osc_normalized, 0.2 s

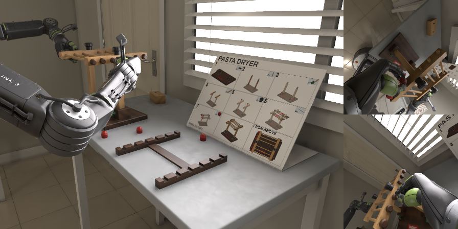R 549 10 253, -11 99 -1, 99 11 -1, 0, tips 15 46 123, 23 51 126, 5 49 124, -10 43 56, -22 42 51. L 513 347 254, 9 -100 -1, -17 -2 99, 13, tips 14 -32 124, 23 -61 125, 6 -60 125, -10 -43 56, -22 -41 51. Base. Camera 121 -915 401, 55 77 -33, 81 -58 0

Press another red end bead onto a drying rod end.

[0.000, 0.000, 0.000, 0.000, 0.000, 0.000, 1.00, 0.000, 0.000, 0.000, 0.000, 0.000, 0.000, 0.000, 0.000, 0.000, 0.000, 0.000, 0.000, 0.000, 0.000, 0.000, 0.007, -0.038, -0.002, -0.001, 0.001, 0.013, 1.00, 0.000, 0.000, 0.000, 0.000, 0.000, 0.000, 0.000, 0.000, 0.000, 0.000, 0.000, 0.000, 0.000, 0.000, 0.000, 0.000, 0.000, 0.000]
